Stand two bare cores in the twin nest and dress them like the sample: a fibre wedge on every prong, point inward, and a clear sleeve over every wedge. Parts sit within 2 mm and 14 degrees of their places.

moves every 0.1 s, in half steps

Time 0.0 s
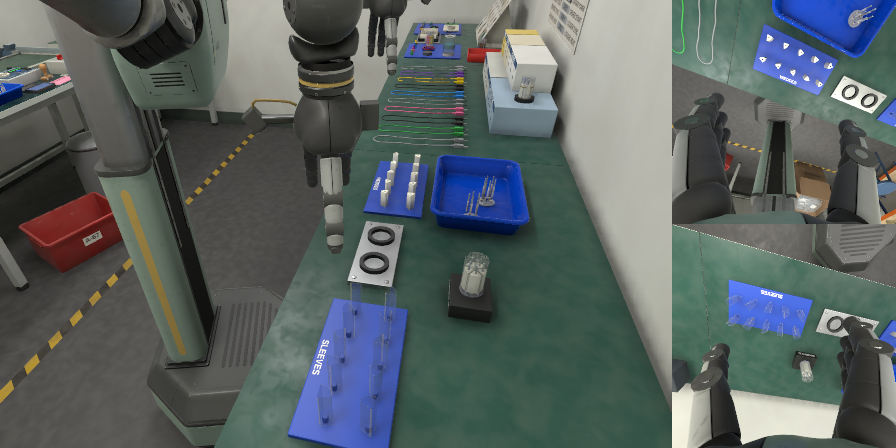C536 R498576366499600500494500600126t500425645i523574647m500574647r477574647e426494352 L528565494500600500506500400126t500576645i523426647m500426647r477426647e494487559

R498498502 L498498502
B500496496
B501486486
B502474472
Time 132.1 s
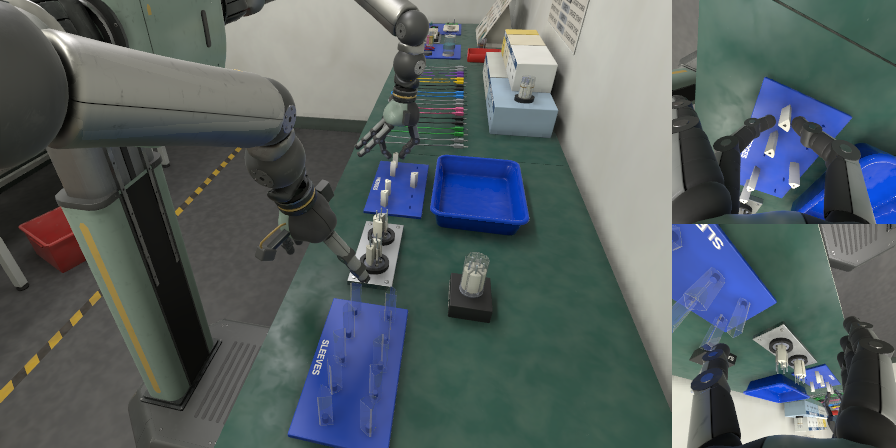C536 R494618390524593528426499567126t500425645i523574647m500574647r477574647e448518309 L538631513492600499599508509016t500517645i523400631m500483647r477401632e500524559

Lt500496500m500505500r500497497
Lt500499500m500502500
Lt500497499i500499499m500505498r500498498
Lt500494498i500502501m500509496r500501501
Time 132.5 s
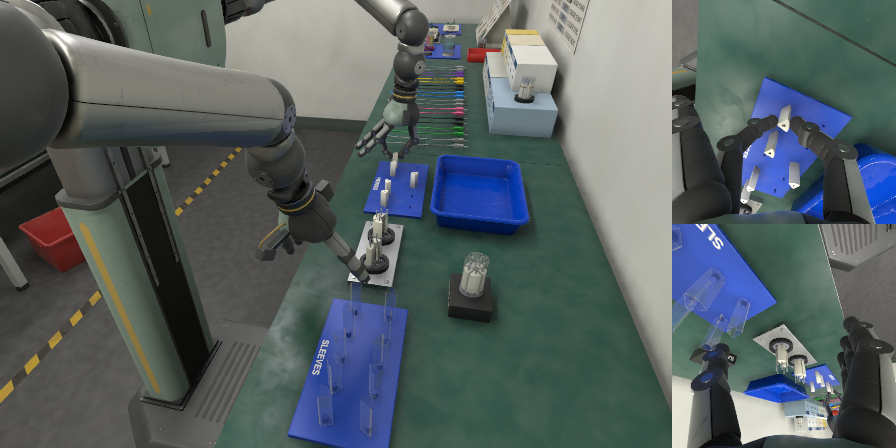C536 R494618390524593528426499567126t500425645i523574647m500574647r477574647e448518309 L538631513492600499599508509011t500515645i523401632m500486646r477401633e500524559

Li500505504r500504503
Lt500494498i500506505r500506505
Li500505504r500506505
Li500503502r500507505
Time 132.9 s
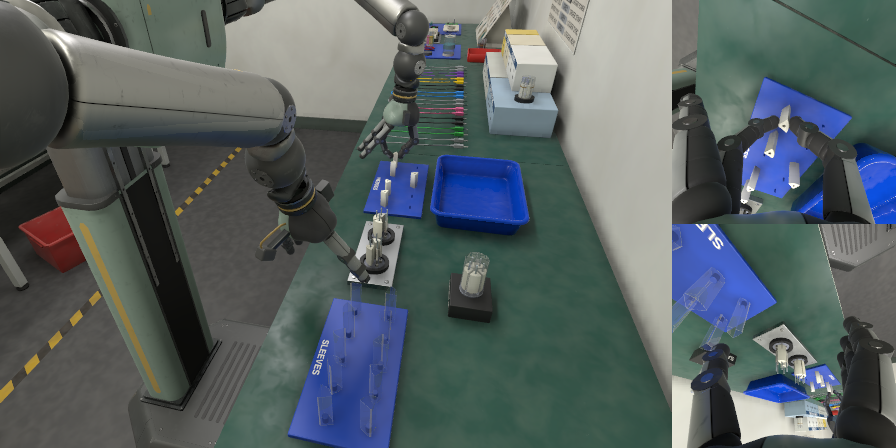C536 R494618390524593528426499567126t500425645i523574647m500574647r477574647e448518309 L538631513492600499599508509008t500514644i523408638m500488646r477407637e500524559

Li500503502r500504503
hold
Li500502501
L498496500
L498490500t500495498i500503502
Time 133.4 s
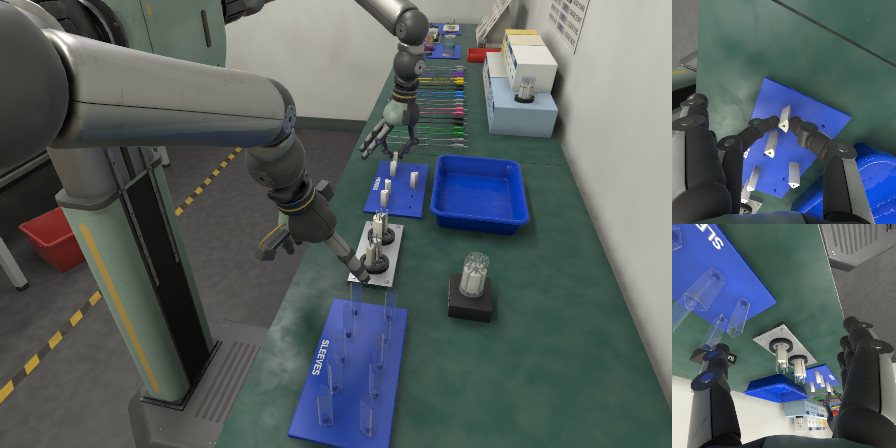C536 R494618390524593528426499567126t500425645i523574647m500574647r477574647e448518309 L538631513492600499599508509008t500514644i523412640m500488645r477411640e500524559

L498484500i500504502r500501500
L498478500
L498470500
L496464502i500503501r500504502
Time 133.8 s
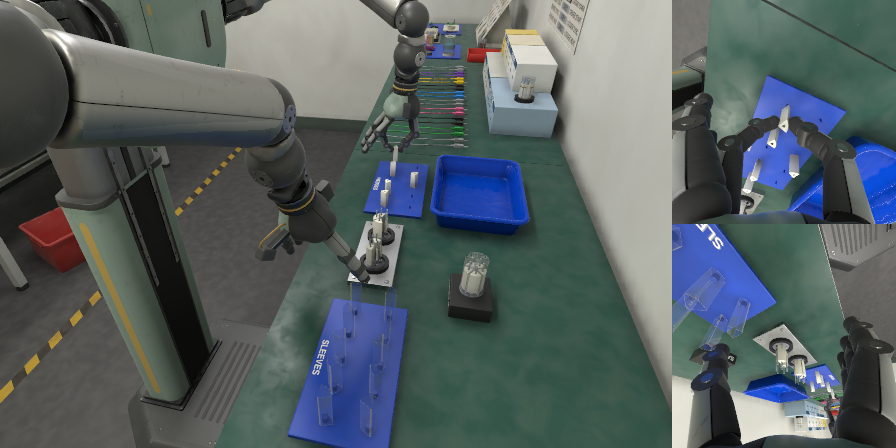C536 R494617390524593528426499567126t500425645i523574647m500574647r477574647e448518309 L538626513492600499599508509008t500513644i523416643m500488645r477412640e499523560

L494456494500502500500i500504502r500506503
L493444480500508500500
L493442460500518500500i500504502r500505503
L490446440502526502500r500505502
